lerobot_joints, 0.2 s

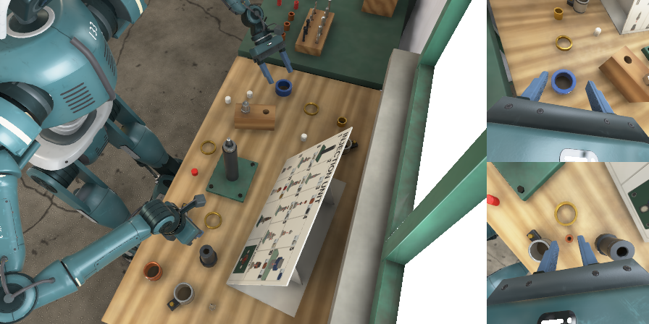R joints 59 53 -86 115 -115 58 -3, 398 -146 53, 14 31 -94, 91 -41 0, 38. L joints 44 86 -82 92 -27 20 -84, 445 450 67, 62 -38 -68, -52 -85 0, 73. Torso joints 406. Base. Camera 682 -443 1032, -20 47 -86, 93 36 -2
{"right_j1.pos": 58.5, "right_j2.pos": 53.1, "right_j3.pos": -86.4, "right_j4.pos": 114.6, "right_j5.pos": -115.5, "right_j6.pos": 58.5, "right_j7.pos": -2.8, "right_grip.pos": 34, "left_j1.pos": 44.2, "left_j2.pos": 86.4, "left_j3.pos": -82.4, "left_j4.pos": 91.6, "left_j5.pos": -26.7, "left_j6.pos": 19.6, "left_j7.pos": -84.3, "left_grip.pos": 66, "t1.pos": 406.3, "forward.pos": 0.0, "left.pos": 0.0, "turn_left.pos": 0.0}

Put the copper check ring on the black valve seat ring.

{"right_j1.pos": 58.5, "right_j2.pos": 53.1, "right_j3.pos": -86.4, "right_j4.pos": 114.6, "right_j5.pos": -115.5, "right_j6.pos": 58.5, "right_j7.pos": -2.8, "right_grip.pos": 34, "left_j1.pos": 42.6, "left_j2.pos": 85.5, "left_j3.pos": -81.8, "left_j4.pos": 90.4, "left_j5.pos": -22.3, "left_j6.pos": 18.2, "left_j7.pos": -88.2, "left_grip.pos": 66, "t1.pos": 406.3, "forward.pos": -0.2, "left.pos": -0.1, "turn_left.pos": 0.0}
